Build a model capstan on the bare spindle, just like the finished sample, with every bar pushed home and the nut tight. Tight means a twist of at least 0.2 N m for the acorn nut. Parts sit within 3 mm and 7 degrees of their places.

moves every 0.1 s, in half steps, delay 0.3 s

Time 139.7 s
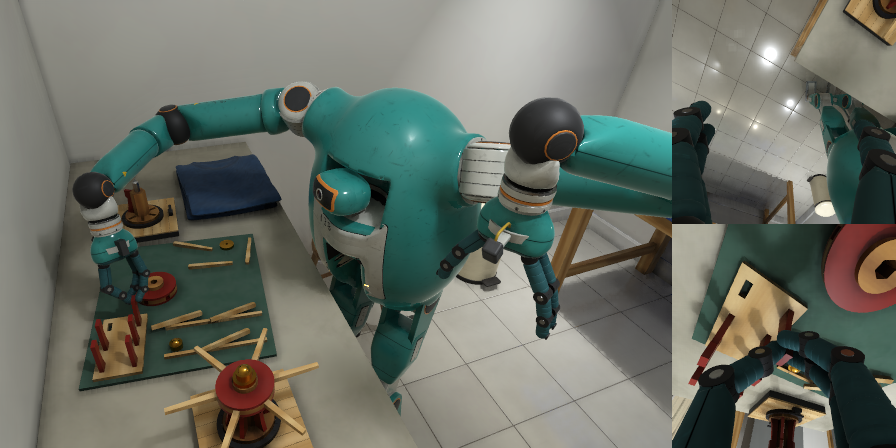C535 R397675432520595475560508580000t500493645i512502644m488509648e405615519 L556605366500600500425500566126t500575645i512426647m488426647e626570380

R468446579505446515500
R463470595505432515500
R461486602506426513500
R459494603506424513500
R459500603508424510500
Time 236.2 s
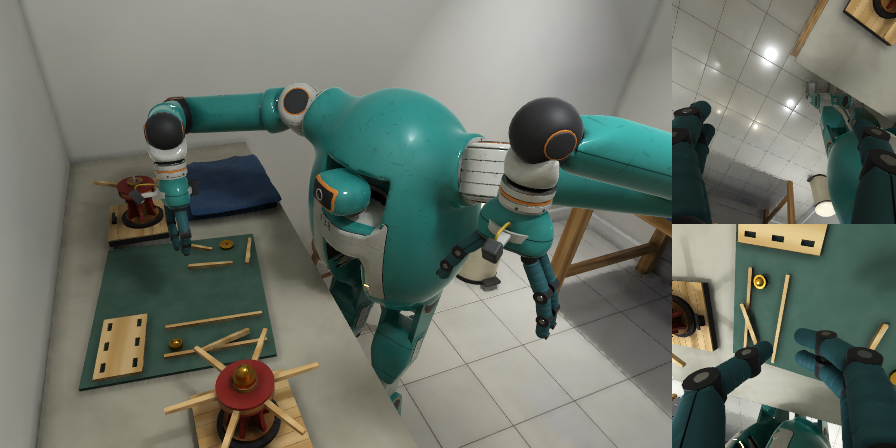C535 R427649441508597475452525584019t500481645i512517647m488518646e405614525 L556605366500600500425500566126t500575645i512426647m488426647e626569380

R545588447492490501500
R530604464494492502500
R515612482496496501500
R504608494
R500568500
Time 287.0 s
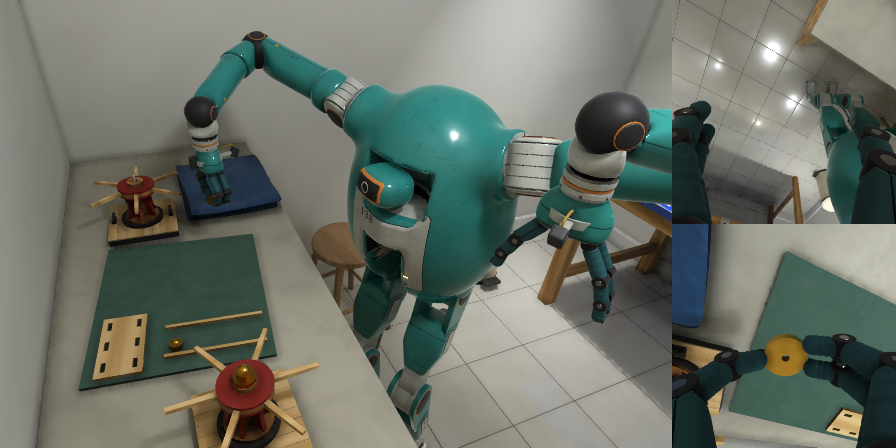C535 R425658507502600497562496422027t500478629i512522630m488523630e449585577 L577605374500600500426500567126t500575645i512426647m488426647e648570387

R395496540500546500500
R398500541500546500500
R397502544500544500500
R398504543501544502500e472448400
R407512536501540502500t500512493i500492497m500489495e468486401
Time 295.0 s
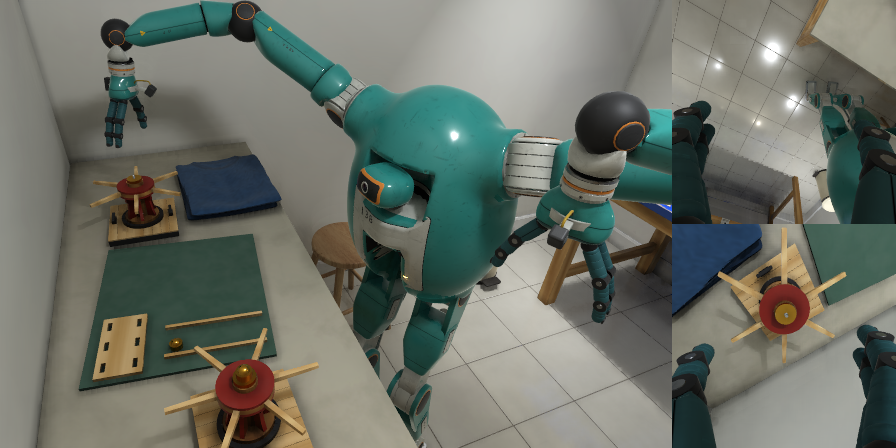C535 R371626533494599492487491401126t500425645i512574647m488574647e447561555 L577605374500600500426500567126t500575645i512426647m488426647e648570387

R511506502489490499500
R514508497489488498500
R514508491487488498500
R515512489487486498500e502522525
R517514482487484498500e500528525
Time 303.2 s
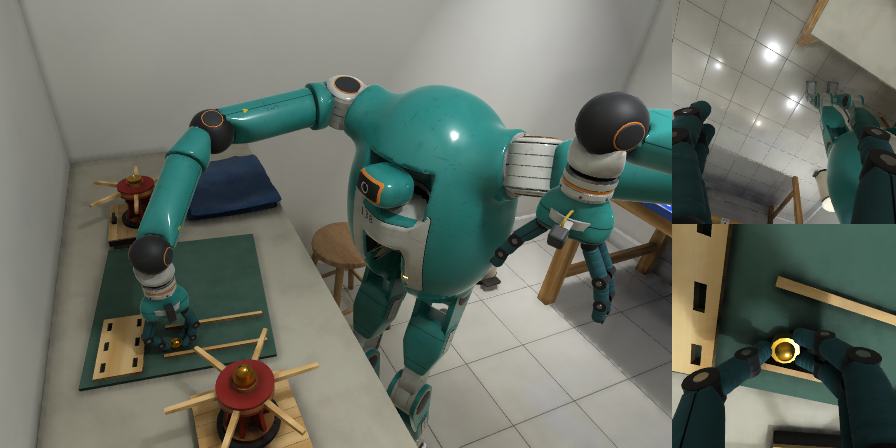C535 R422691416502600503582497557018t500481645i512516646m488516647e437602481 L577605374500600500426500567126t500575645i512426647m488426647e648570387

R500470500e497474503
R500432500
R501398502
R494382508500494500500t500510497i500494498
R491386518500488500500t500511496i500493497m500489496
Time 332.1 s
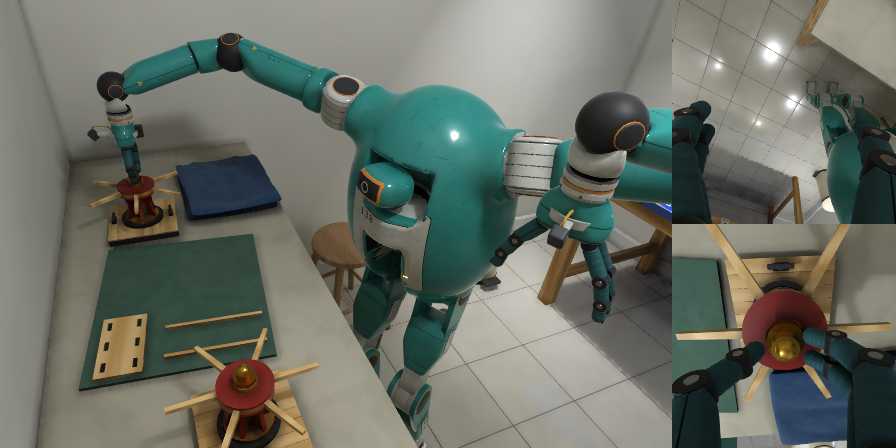C535 R369654529499600503457497590035t500473645i512525646m488526646e436581556 L577605374500600500426500567126t500575645i512426647m488426647e648569387

R500502500500394500500
R500500500500394500500
R501500502500418500500
R501500502500460500500
hold
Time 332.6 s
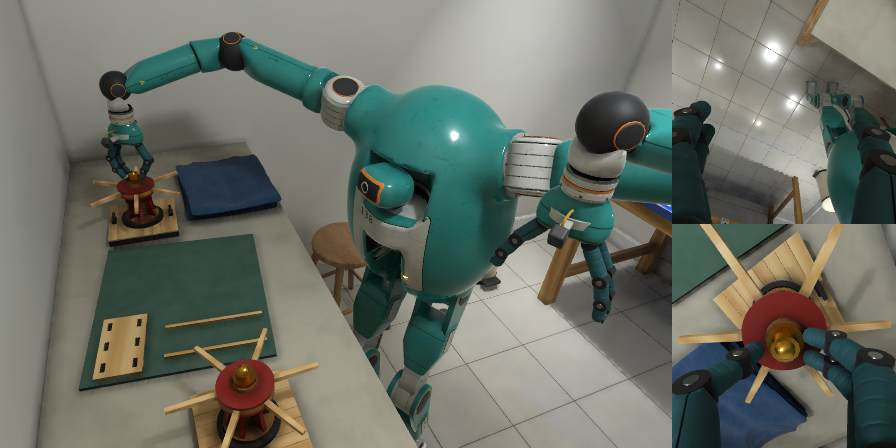C535 R369654529497600501401497511035t500473645i512525646m488526646e437580558 L577605374500600500426500567126t500575645i512426647m488426647e648570387

hold
Rt500503500i500496500m500496500
Rt500511500i500488500m500488500
hold
Rt500505500i500497500m500496500
Rt500503499i500498499m500498499
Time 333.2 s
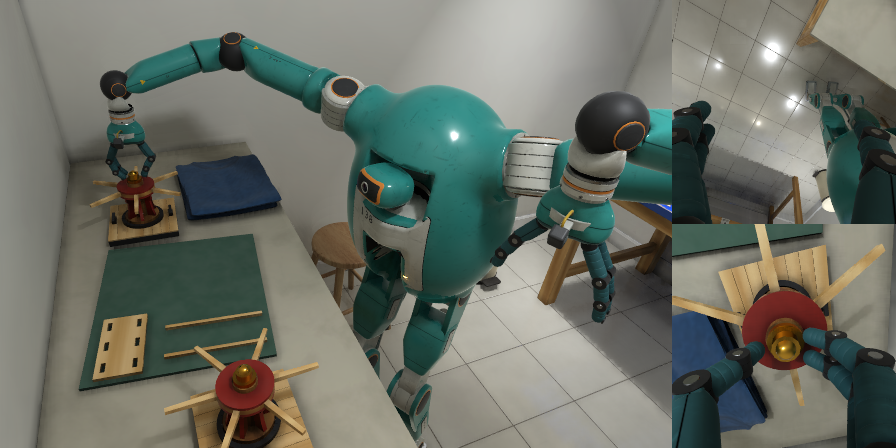C535 R369654529497600500401497483034t500474645i512525647m488525646e437581558 L577605374500600500426500567126t500575645i512426647m488426647e648570387

Rt500508496i500494497m500495497
R499500498500508500500t500512495i500490496m500491496
R499500498500546500500e501492496
R499498498500584500500t500511496i500491497m500491497
R499498498500602500500
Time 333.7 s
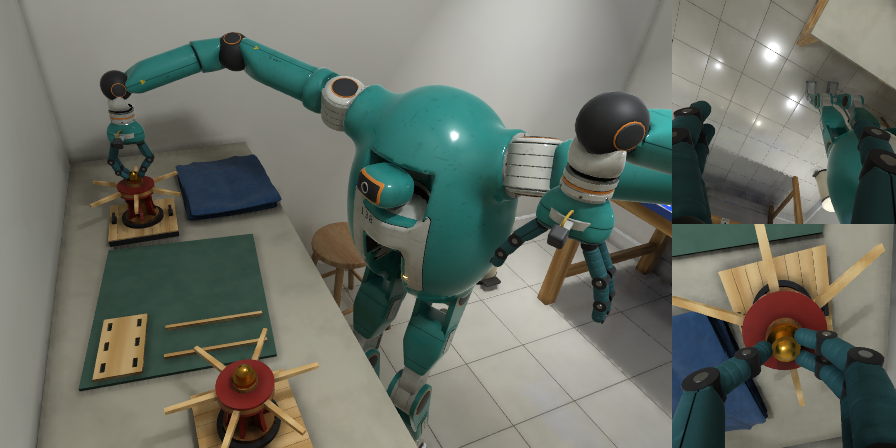C535 R369654529497600500401497484019t500482645i512517646m488518646e437581558 L577605374500600500426500567126t500575645i512426647m488426647e648570387

R497498499500606500500
R497498499500606500500
R497498499500606500500
R498498501500606500500
R498500501500606500500
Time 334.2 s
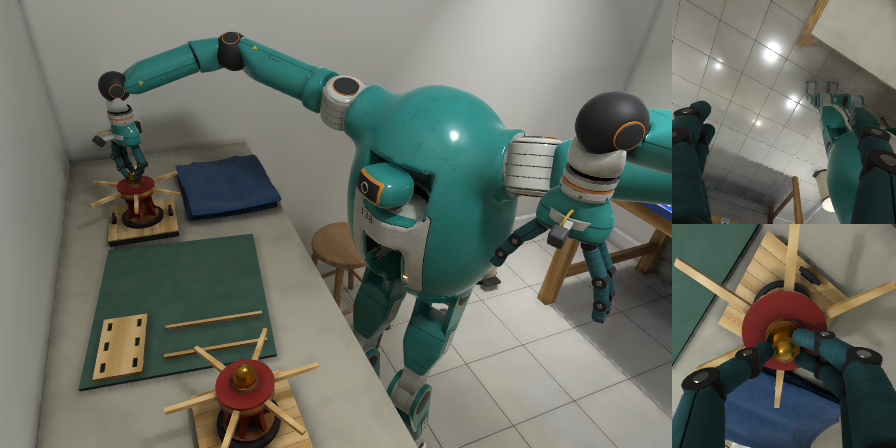C535 R369654529498600502422497562017t500482645i512515646m488516646e437580557 L577605374500600500426500567126t500575645i512426647m488426647e648570387

R498500501500606500500e499494492
R498498501500608500500
R498498501500608500500
R500500500502606499500
R500500500502606499500
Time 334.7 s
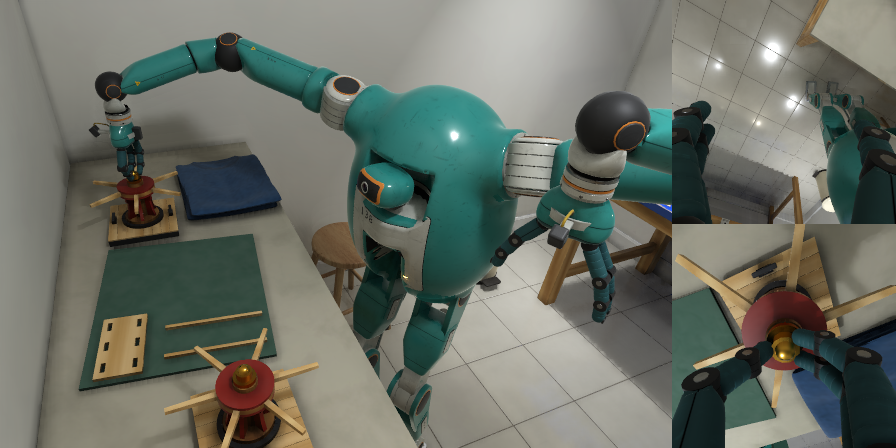C535 R368654529500600502511498599017t500482645i512515646m488517646e436580555 L577605374500600500426500567126t500575645i512426647m488426647e648570387

R501500502500606500500
R501500502500606500500
R501500502500606500500
R501500502500606500500e499494498
R501500502499606498500
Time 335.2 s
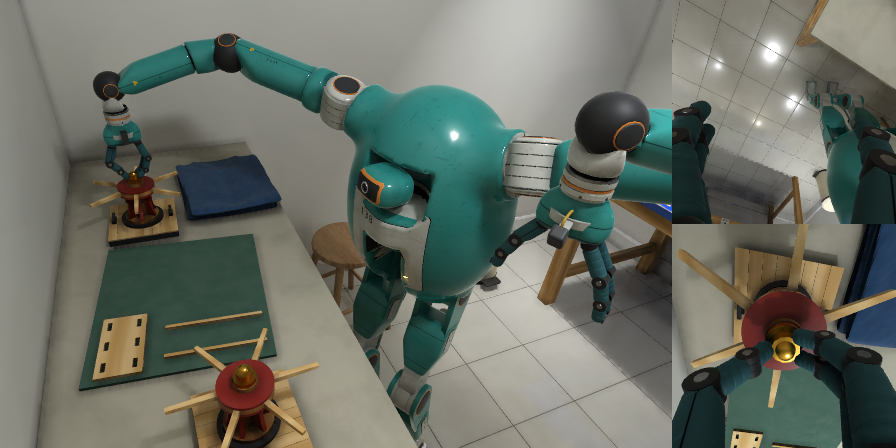C535 R368654529502600501590497543017t500482645i512515646m488516646e435580554 L577605374500600500426500567126t500575645i512426647m488426647e648570387

R501500502499608498500
R503500501500608500500
R502500499502606499500
R502500499499606498500
R502498499500606500500
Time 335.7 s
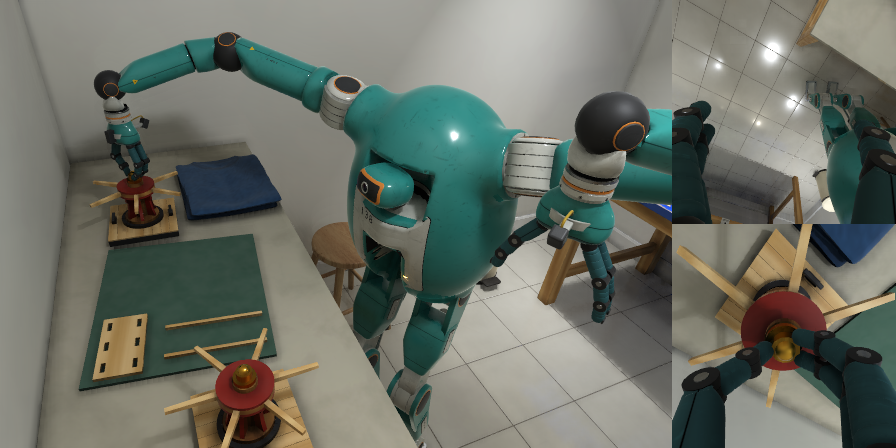C535 R368655529502600498584497446017t500482644i512515646m488516646e435580554 L577605374500600500426500567126t500575645i512426647m488426647e648570387

R502498499500606500500e503490503
R502500499500606500500
R502500499500606500500
R502500499499606498500
R499500498499600498500
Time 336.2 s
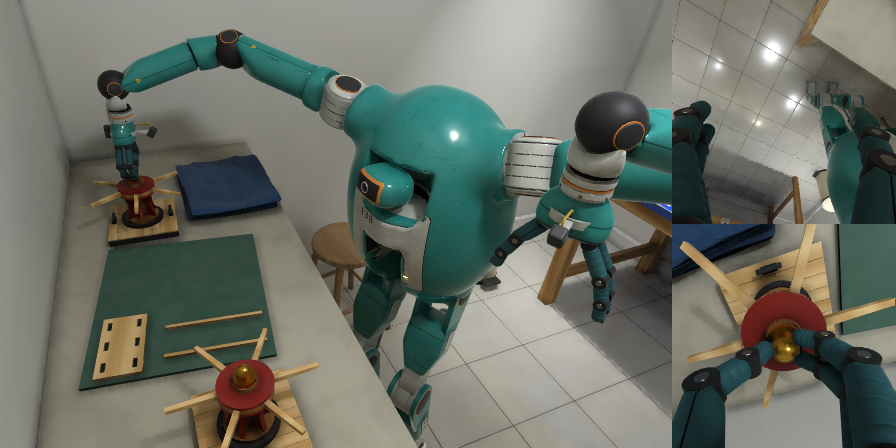C535 R368655530500600498500498400017t500482645i512515646m488516646e436578555 L577605374500600500426500567126t500575645i512426647m488426647e648570387

R499498498500562500500
hold
R500500500
R500500500500500500500
hold
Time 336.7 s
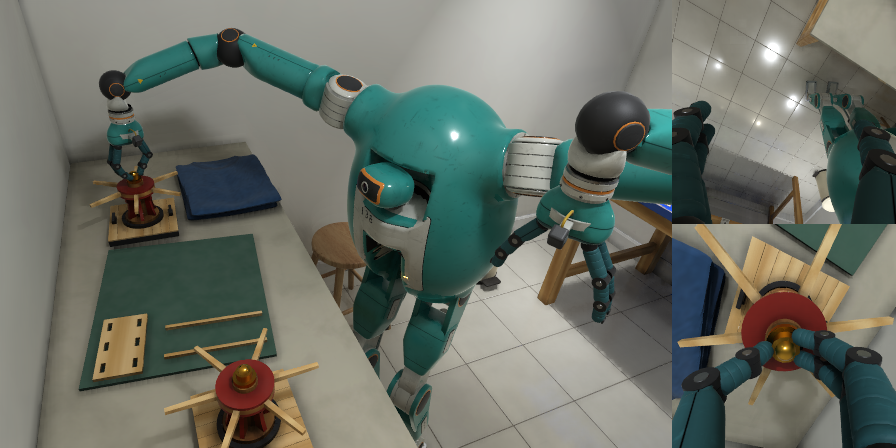C535 R369655529499600498430498429016t500482645i512515646m488516646e437578556 L577605374500600500426500567126t500575645i512426647m488426647e648570387

Rt500509497i500495499m500494499
Rt500503499i500498500m500498500
Rt500499500i500501500m500501500
Rt500498500i500502500m500502500
Rt500497500i500503500m500503500
Rt500496500i500504500m500504500
Rt500493500i500508500m500507500
Rt500495500
hold
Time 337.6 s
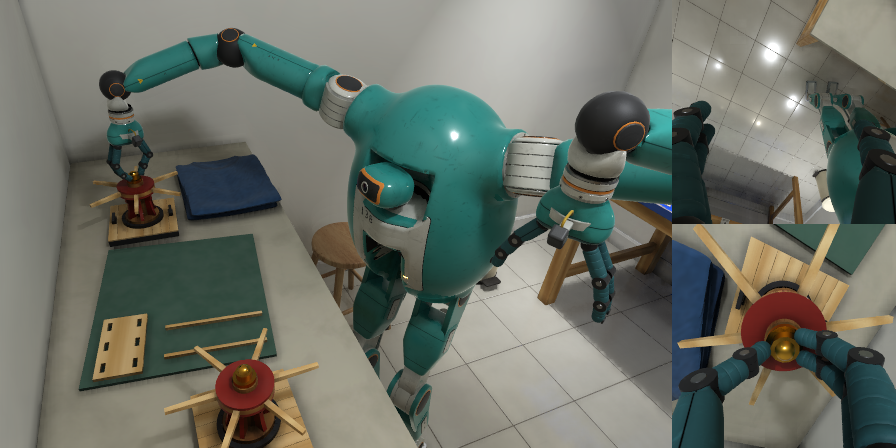C535 R368655529499600498430498429022t500479645i512518646m488519646e437578556 L577605374500600500426500567126t500575645i512426647m488426647e648570387

hold
R500500500500494500500
R500500500500456500500
R498500501500416500500
R498500501500398500500t500499500
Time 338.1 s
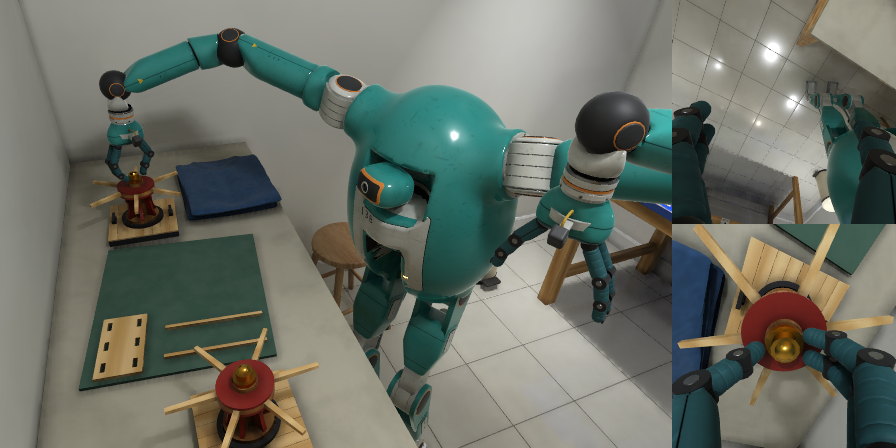C535 R369655529499600498430498428034t500474645i512525646m488525646e437578556 L577605374500600500426500567126t500575645i512426647m488426647e648570387

R500500500498394501500e496500495
R500500500498394501500
R498500501500394500500
R498500501500394500500
R497500499501394502500
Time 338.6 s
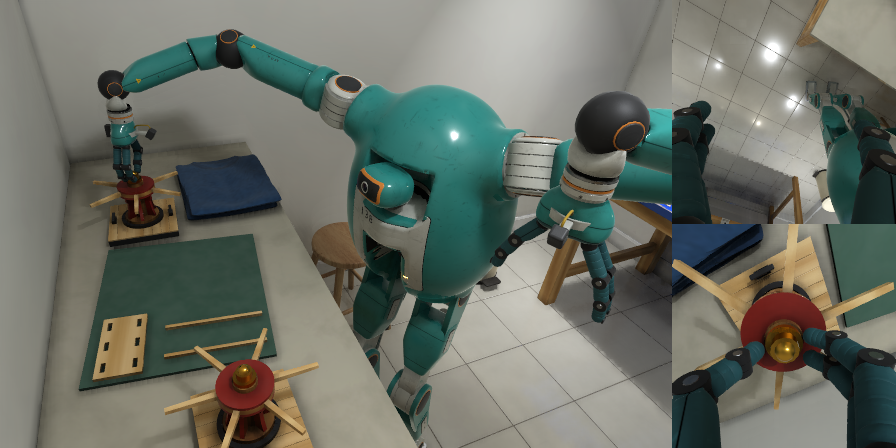C535 R368655529501600497505497400035t500473645i512525646m488525646e437578555 L577605374500600500426500567126t500575645i512426647m488426647e648570387

R499500498501394502500
R502500499500394500500
R500500500500394500500
R499500498500394500500e495498491
R499500498500394500500
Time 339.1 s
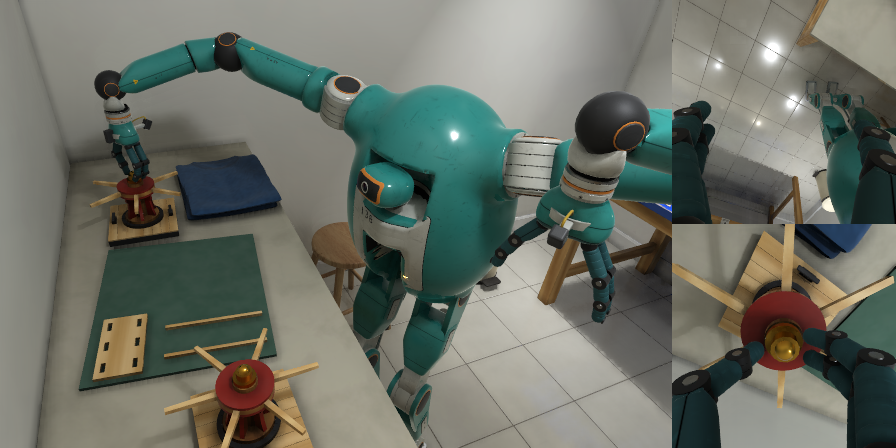C535 R368655529503600499587497451035t500473645i512525646m488525646e436580554 L577605374500600500426500567126t500575645i512426647m488426647e648569387

R499500498501394502500
R500500500501394502500
R500500500500394500500
R500500500500394500500
R502500499500394500500
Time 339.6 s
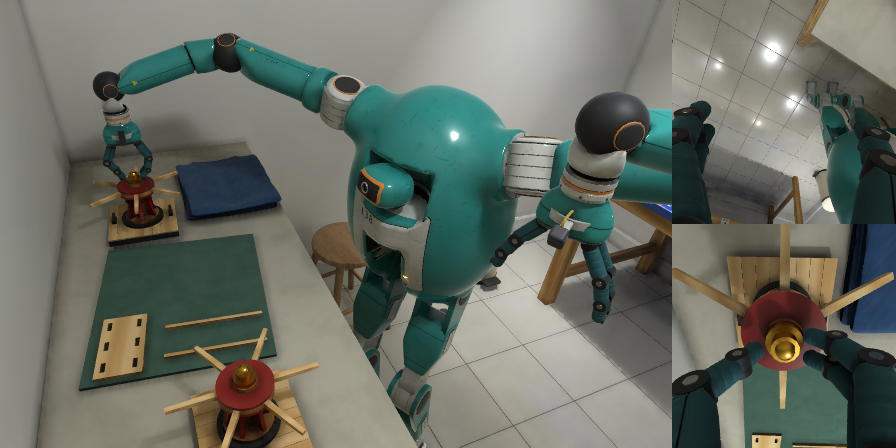C535 R368655529502600502588497548035t500473645i512525646m488525646e435580553 L577605374500600500426500567126t500575645i512426647m488426647e648570387

R502500499500394500500
R502500499500394500500
R501500502500394500500e504494505
R500500500500394500500
R502500499500394500500
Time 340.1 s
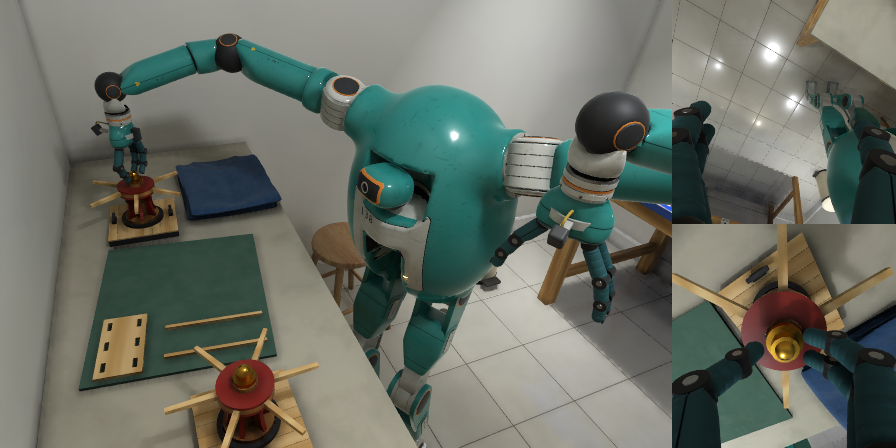C535 R368655529500600503506497600035t500473645i512525646m488525646e436581555 L577605374500600500426500567126t500575645i512426647m488426647e648570387

R503500501500394500500
R501500502500396500500
R500500500500394500500
R500500500500394500500
R501500502500402500500
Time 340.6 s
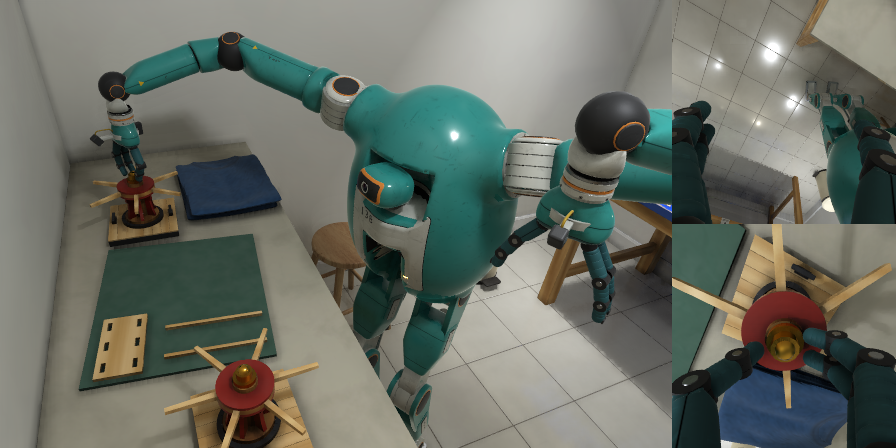C535 R369654529497600502419497558035t500473645i512525646m488525646e437580557 L577605374500600500426500567126t500575645i512426647m488426647e648570387

R501500502500438500500
hold
hold
hold
Rt500507500i500492500m500492500
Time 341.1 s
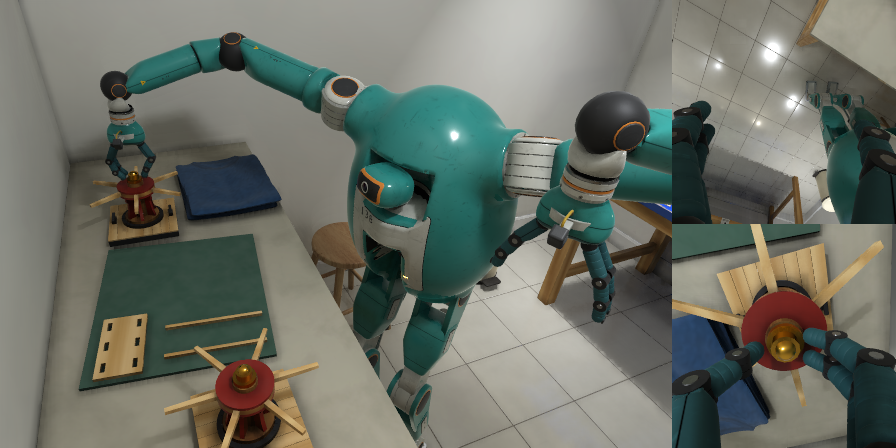C535 R369655529497600500401497485035t500473645i512525646m488525646e437581558 L577605374500600500426500567126t500575645i512426647m488426647e648570387

Rt500511500i500489500m500489500
Ri500489500m500489500
Rt500501500i500499500m500499500
Rt500506498i500496498m500496498
Rt500513494i500491496m500490496
Rt500518493i500487495m500486495
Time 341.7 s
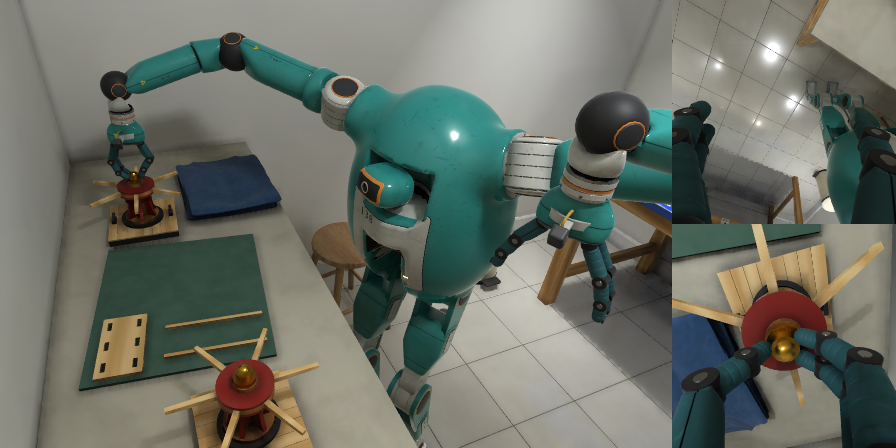C535 R369655529497600500401497485020t500480646i512517647m488518647e437581558 L577605374500600500426500567126t500575645i512426647m488426647e648570387

hold
R497498499499524498500t500517493i500487496m500486495
R497498499497568499500e495494491
R499498498498598501500
R499498498500608500500t500517493m500488496
R497498499500608500500
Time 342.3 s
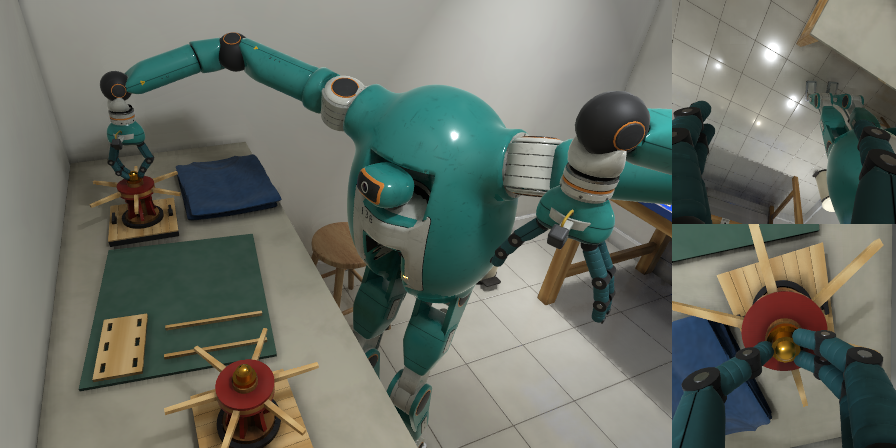C535 R369655529498600500400498492016t500482644i512516646m488516646e437581558 L577605374500600500426500567126t500575645i512426647m488426647e648570387

R497498499500608500500
R497498499500610500500
R497498499500608500500
R498498501500608500500
R498498501500610500500e497494491
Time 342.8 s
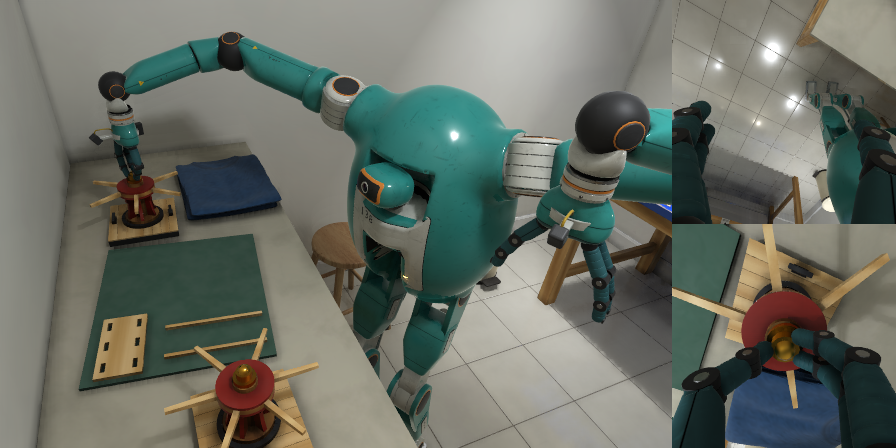C535 R369655529498600502439498579016t500482645i512515646m488515646e437580557 L577605374500600500426500567126t500575645i512426647m488426647e648570387

R498498501500610500500
R498498501500608500500
R499498503499608498500
R499498503499608498500
R499498503502610499500
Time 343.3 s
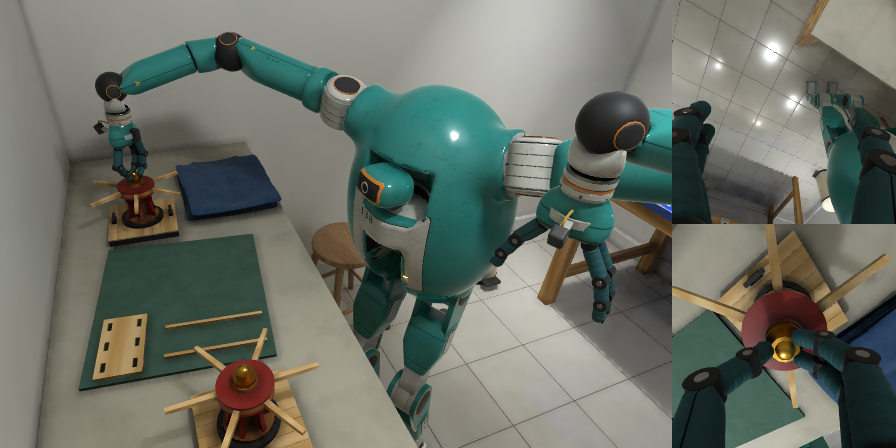C535 R368655529500600502536498593016t500482645i512515646m488516646e436580555 L577605374500600500426500567126t500575645i512426647m488426647e648570387

R501498502502610499500
R501498502500610500500
R501498502500608500500e502492499
R501498502500610500500
R501498502500610500500
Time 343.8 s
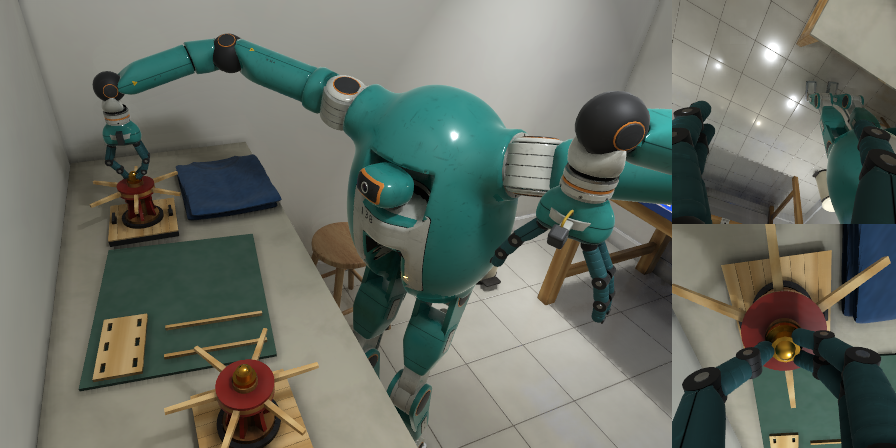C535 R368655529503600501599497516016t500482645i512515646m488516646e435580553 L577605374500600500426500567126t500575645i512426647m488426647e648570387

R503498501500584500500
R502498499500540500500
hold
hold
hold
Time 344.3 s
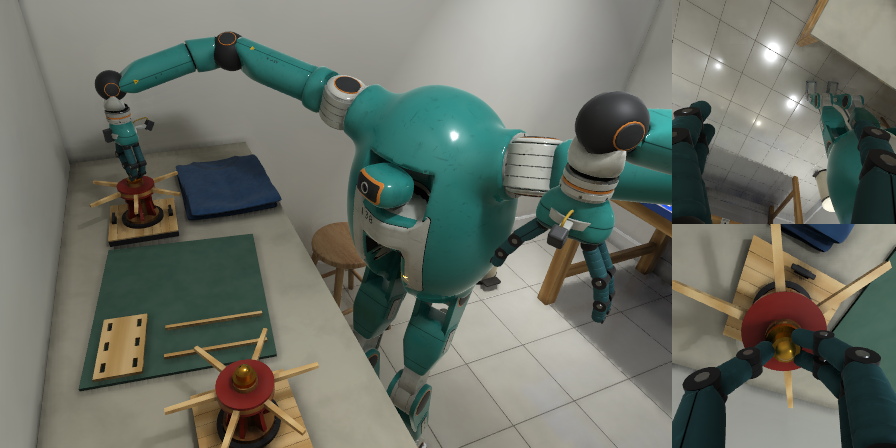C535 R368655530502600499570498429015t500483645i512515646m488516646e436579554 L577605374500600500426500567126t500575645i512426647m488426647e648570387

hold
hold
R501496497
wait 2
R501496497500536500500
R501496497500566500500m500487495
R501496497500548500500
R501496497500518500500
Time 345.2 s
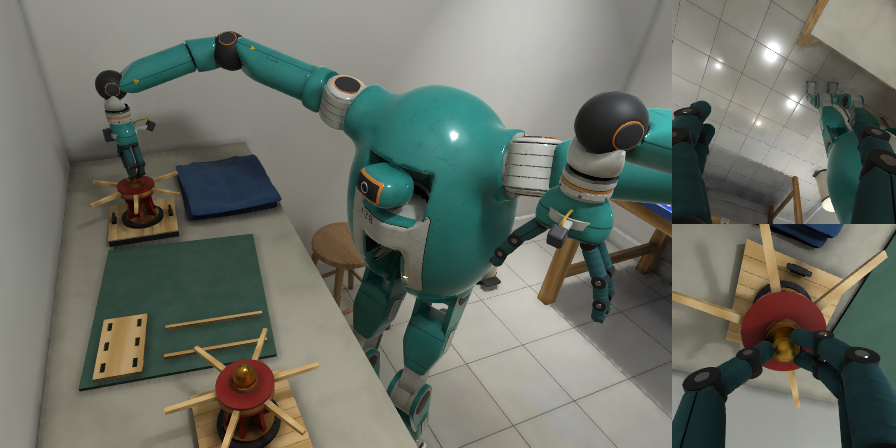C535 R368655530502600499567498426015t500483645i512515646m488516646e436579554 L577605374500600500426500567126t500575645i512426647m488426647e648570387

hold
hold
R499498498500536500500
R501498497500566500500
R501496497500548500500
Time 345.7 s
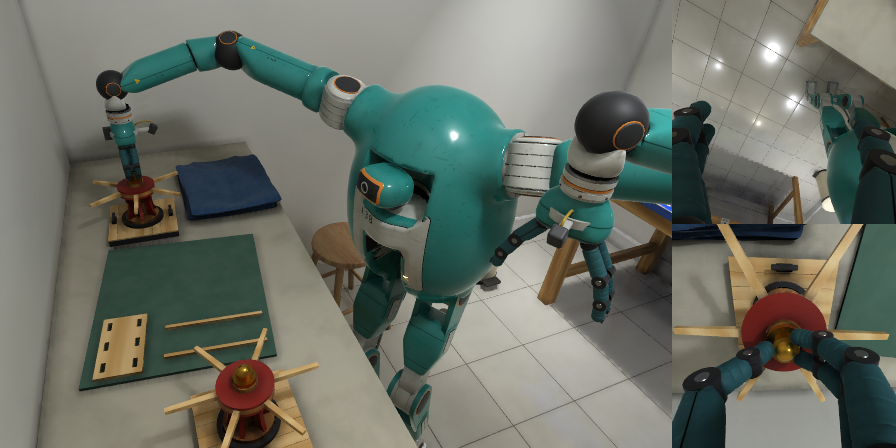C535 R368655530501600499541498409015t500483645i512514646m488516646e436579555 L577605374500600500426500567126t500575645i512426647m488426647e648570387

hold
R499498496498504501500i500491496m500486494
hold
R499496498500502500500
hold
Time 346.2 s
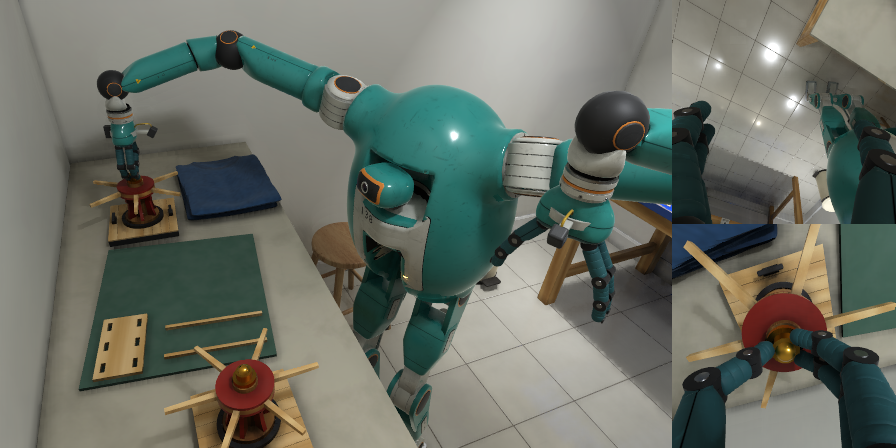C535 R369655530501600498511498401015t500483645i512513646m488516646e436579555 L577605374500600500426500567126t500575645i512426647m488426647e648570387

hold
R499496496498536501500
R499496496498566501500e499492498
R499496498500550500500
hold
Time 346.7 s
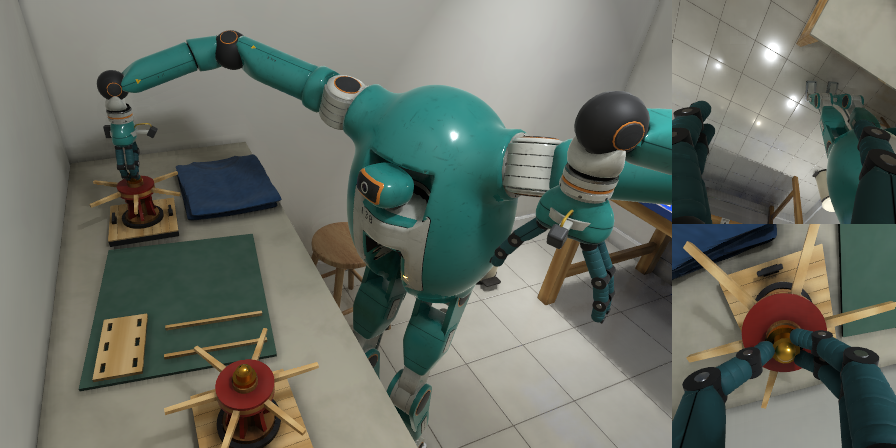C535 R369655530501600498511498401015t500483645i512514646m488516646e436579555 L577605374500600500426500567126t500575645i512426647m488426647e648570387

hold
hold
R497498497498538501500
R497498497500566500500
R496496499501548502500
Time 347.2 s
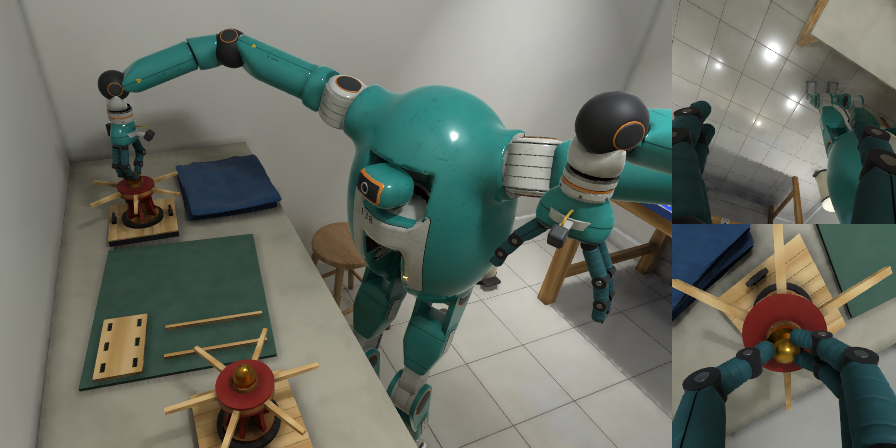C535 R369655530501600498480498402015t500483645i512513646m488517646e437578555 L577605374500600500426500567126t500575645i512426647m488426647e648570387

R494498502501520502500t500518492i500495498m500482493
hold
hold
Rt500513495i500497499m500486495
Rt500505499i500499500m500495499
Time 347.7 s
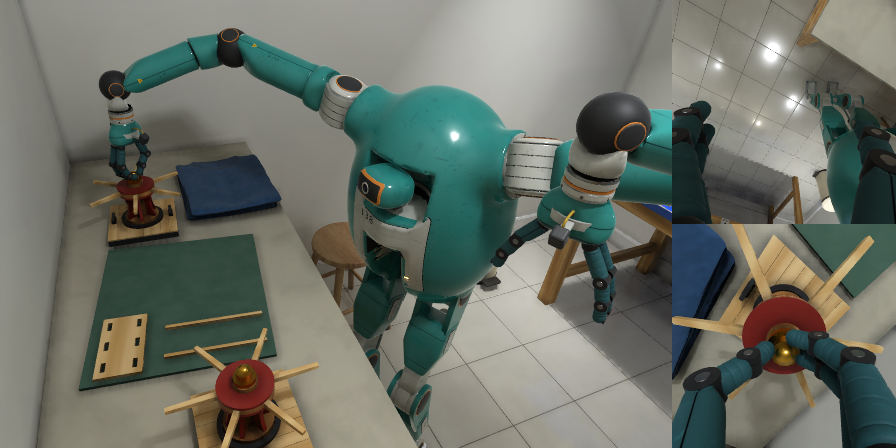C535 R369655529500600498450498413013t500483645i512510644m488518646e437578556 L577605374500600500426500567126t500575645i512426647m488426647e648570387

Rt500499500i500501500m500501500
Rt500498500i500502500m500502500
Rt500497500i500504500m500503500
Rt500496500i500505500m500504500
Rt500490500i500515501m500507500
Rt500490500i500516501
Rt500495500i500515501
Ri500506500
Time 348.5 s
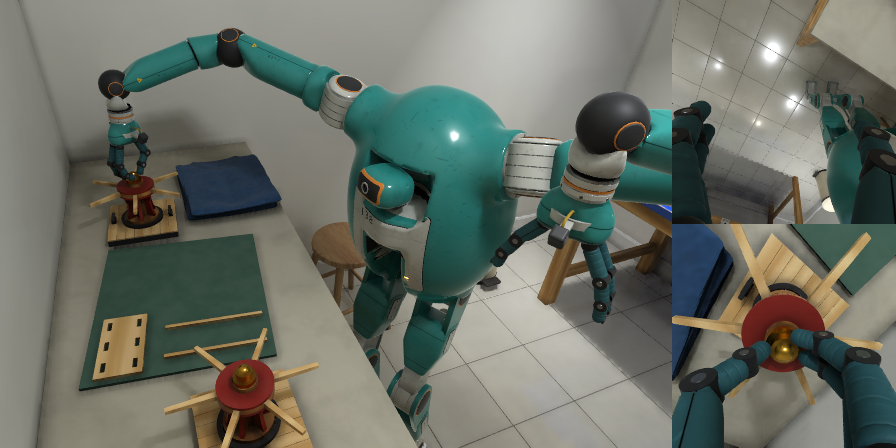C535 R369654529499600498449498414023t500478645i512515645m488522647e437578556 L577605374500600500426500567126t500575645i512426647m488426647e648570387

Ri500500501
Ri500498500
hold
Ri500499500
hold
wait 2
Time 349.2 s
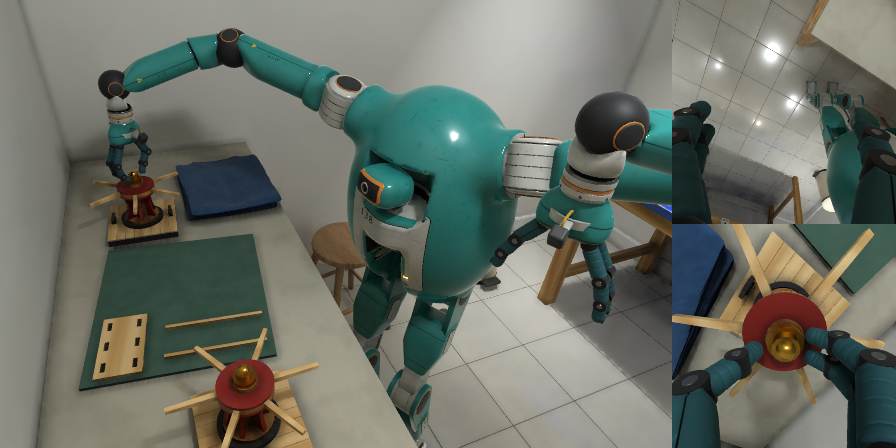C535 R369654529499600498449498414038t500472645i512527647m488527647e437578556 L577605374500600500426500567126t500575645i512426647m488426647e648570387

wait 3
R498500501500458500500
R498500501500416500500
R498500501500404500500
R498500501500410500500
R500500500500442500500
hold
hold
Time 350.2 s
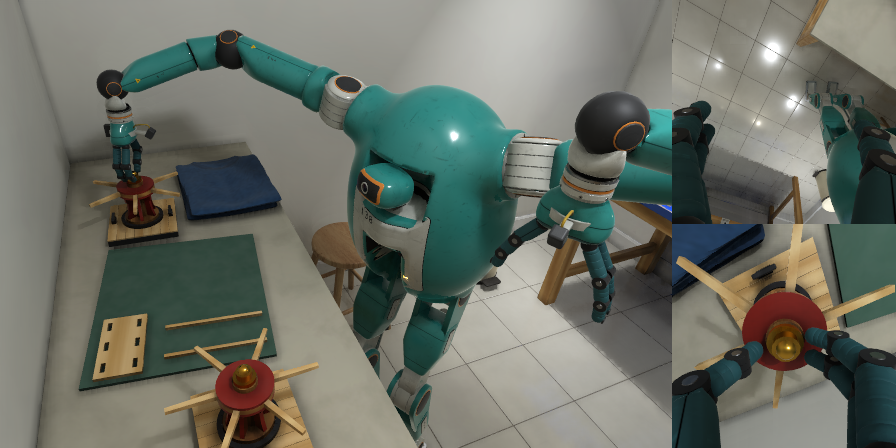C535 R368654530501600498505498400038t500472645i512527647m488527647e436579555 L577605374500600500426500567126t500575645i512426647m488426647e648570387

hold
Rt500508500i500492500m500491500
Rt500511500i500488500m500487500
Rt500512500i500488500m500487500
Rt500502499i500498499m500497499
Rt500508497i500495498m500493497
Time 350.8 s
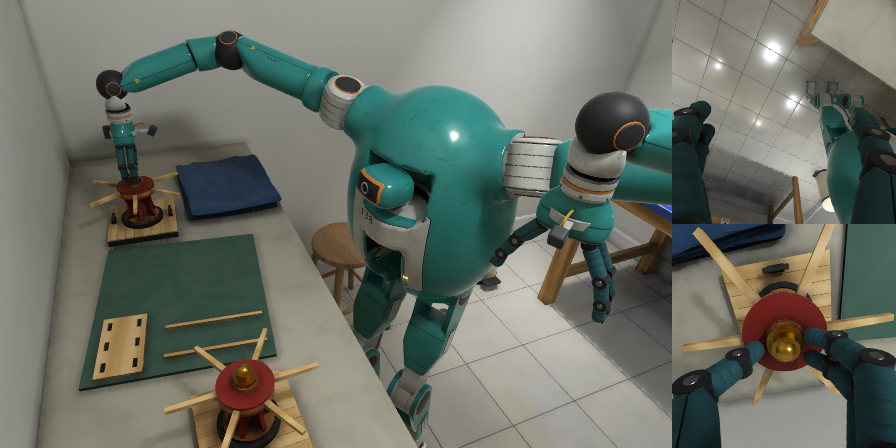C535 R368654529501600498521498402032t500475645i512524647m488524647e436579555 L577605374500600500426500567126t500575645i512426647m488426647e648570387

Rt500515493i500490496m500487494
Rt500520491i500486494m500483493
hold
R500500500498522501500t500515494i500489496m500485495
R500500500498562501500t500516493i500489496m500484494
R500500500500568500500t500515494i500490497m500485495
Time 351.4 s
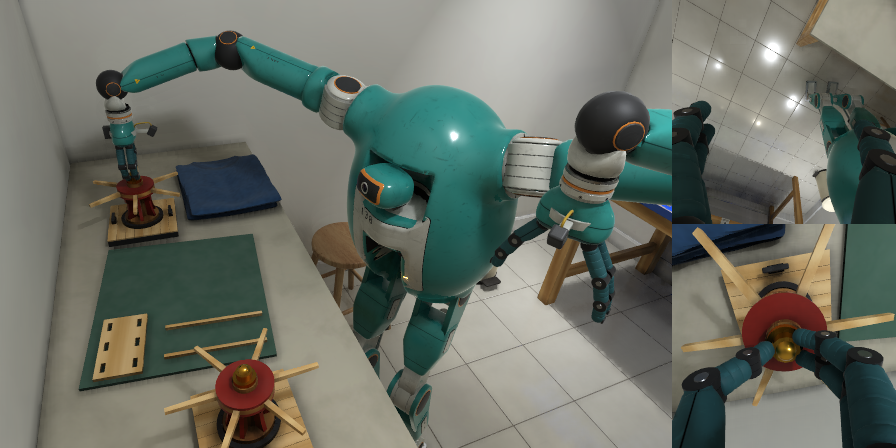C535 R368654529501600498521498402017t500483644i512516645m488518646e436579555 L577605374500600500426500567126t500575645i512426647m488426647e648570387

R498500501501538502500t500517493i500489496m500484494
Rt500520492i500488496m500482493
Rt500522490i500487495m500480492
hold
R496500499500516500500e501494496
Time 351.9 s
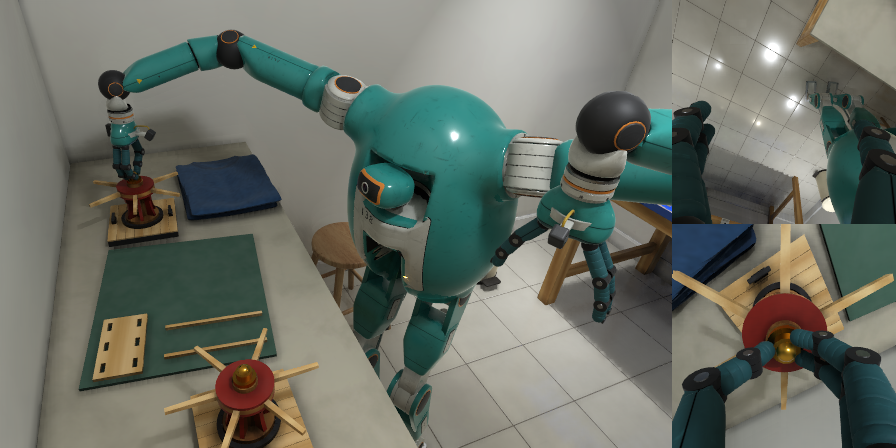C535 R369655529500600498484498401015t500483644i512513645m488517646e437579556 L577605374500600500426500567126t500575645i512426647m488426647e648570387

R496500499500544500500
R496500499500548500500
R496500501500528500500
hold
hold
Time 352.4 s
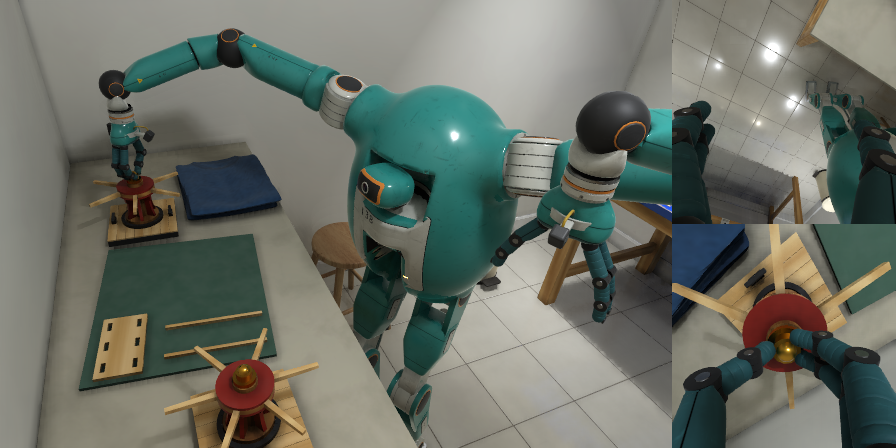C535 R369655529500600498469498405015t500483644i512513645m488517646e437578556 L577605374500600500426500567126t500575645i512426647m488426647e648570387

R494500502501530502500
R494500502501554502500m500478491
R492500503501540502500
R491500505501516502500i500493496m500477490
hold
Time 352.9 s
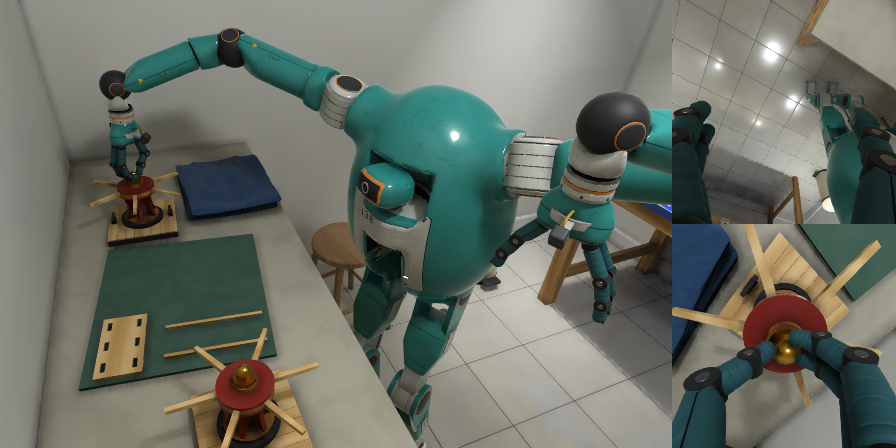C535 R369655529499600498451498413014t500484644i512511645m488518647e437578556 L578605374500600500426500567126t500575645i512426647m488426647e648570387

hold
Rt500516492i500496498m500482493
Rt500506498i500499499m500494498
Rt500499500i500501500m500501500
Rt500498500i500502500m500502500
Rt500497500i500503500m500503500
Rt500496500i500504500m500503500
Rt500489501i500516502m500507500
Rt500492501i500519503
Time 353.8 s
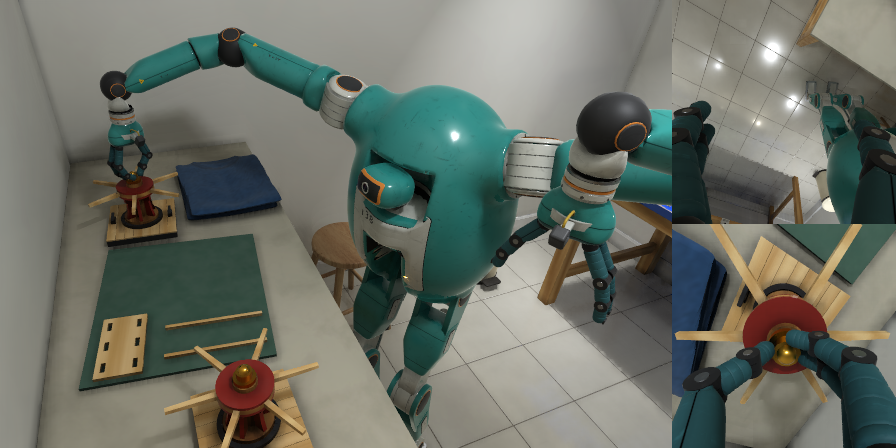C535 R369655528498600498436497423016t500482644i512510644m488521647e437578556 L578605374500600500426500567126t500575645i512426647m488426647e648570387

Ri500521503m500504500
Rt500498500i500509501
Rt500499500i500501500
R502498499i500496500
hold
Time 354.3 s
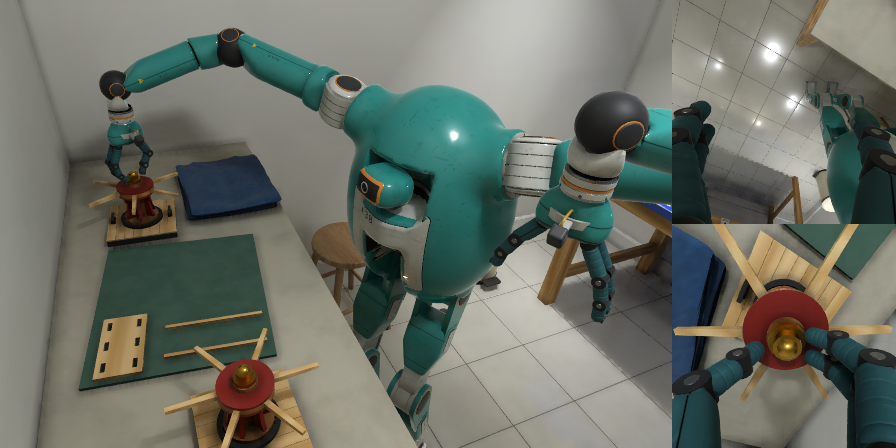C535 R368655530498600498436497423038t500473645i512529647m488527647e437578556 L577605374500600500426500567126t500575645i512426647m488426647e648570387

hold
hold
R500470500
R504438499
R519428500
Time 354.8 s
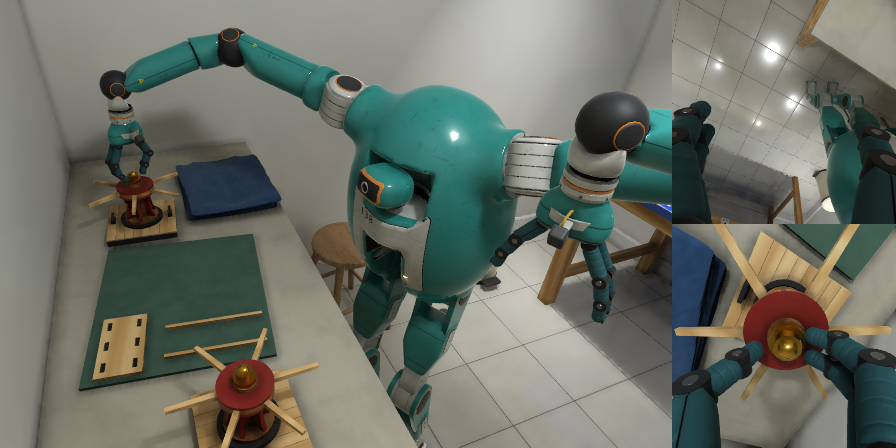C535 R368655529498600498436497423038t500472645i512527647m488527647e437578556 L577605374500600500426500567126t500575645i512426647m488426647e648570387

R538430500
R559436499
R573442498
R578446499
R573452498
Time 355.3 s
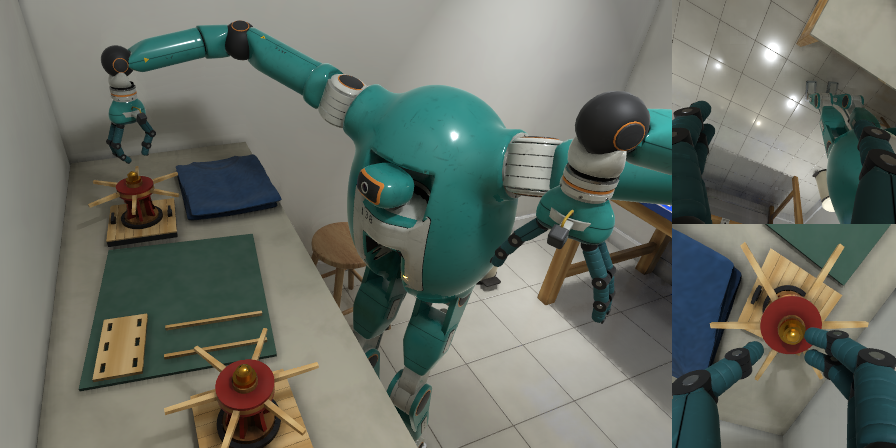C535 R374638529498600498436497423038t500472645i512527647m488527647e441574562 L577605374500600500426500567126t500575645i512426647m488426647e648570387

R546472499
R517490501
hold
hold
hold
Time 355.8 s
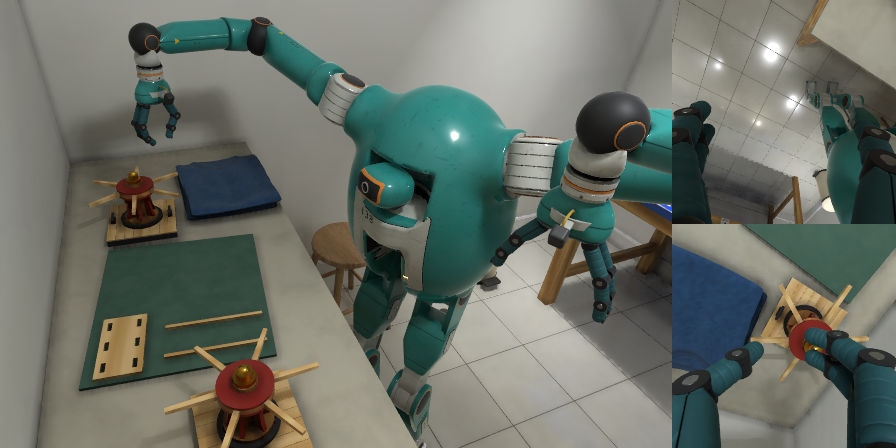C535 R391627529497600498436497423038t500472645i512527647m488527647e452575575 L577605374500600500426500567126t500575645i512426647m488426647e648570387

hold
hold
hold
hold
hold
